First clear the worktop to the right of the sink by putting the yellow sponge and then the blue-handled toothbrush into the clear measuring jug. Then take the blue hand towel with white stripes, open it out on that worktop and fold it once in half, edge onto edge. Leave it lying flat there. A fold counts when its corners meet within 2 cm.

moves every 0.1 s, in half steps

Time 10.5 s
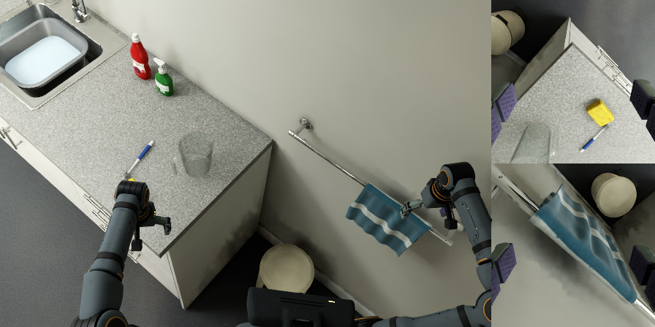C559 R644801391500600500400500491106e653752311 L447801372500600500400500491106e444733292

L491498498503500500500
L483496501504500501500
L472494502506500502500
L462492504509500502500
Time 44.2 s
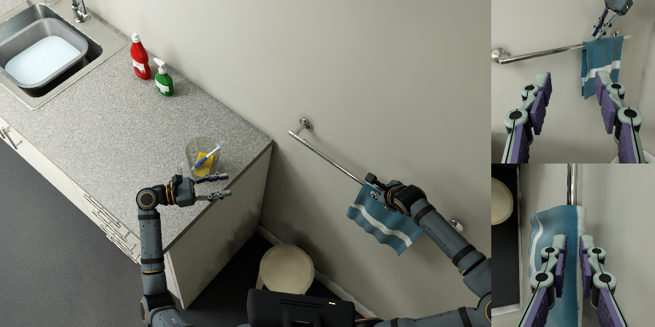C559 R618810415496584555557457570012e655754311 L500810416598491518518500402044e454850333

R498438493505486494488
R496438489505484494500
R496458489
hold
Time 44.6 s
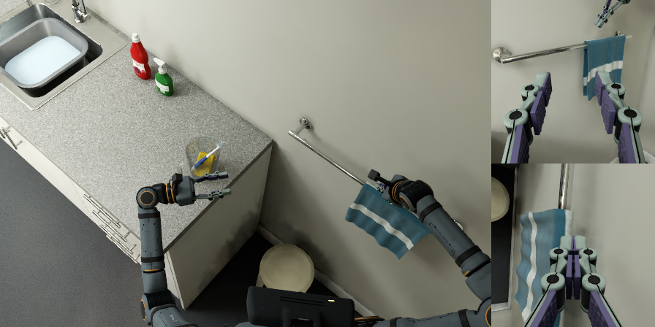C559 R618802415494582556551454573000e653751307 L500810417598491518518500402044e454850334

hold
hold
hold
hold
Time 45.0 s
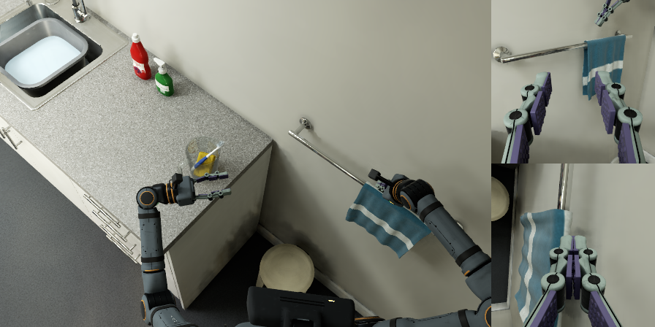C559 R618801415494582556550454573000e653751307 L500810417598491518518500402045e455850334

hold
hold
hold
hold
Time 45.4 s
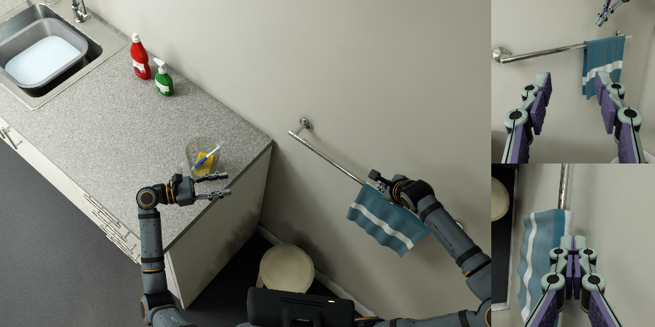C559 R618801414494582556550454573000e653751307 L500810417598491518518500402044e454850334

hold
hold
hold
hold
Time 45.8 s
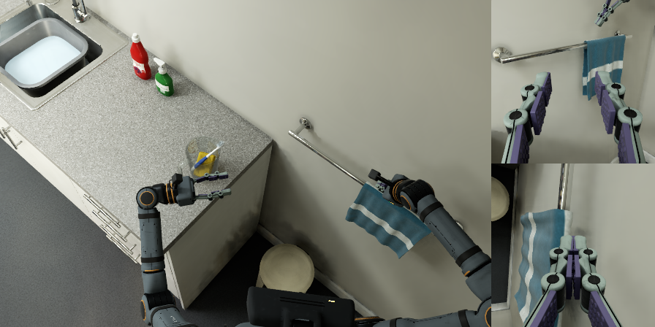C559 R618801415494582556550454573000e653751307 L500810417598491518518500402045e454850334

hold
hold
hold
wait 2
R500500497500500500533
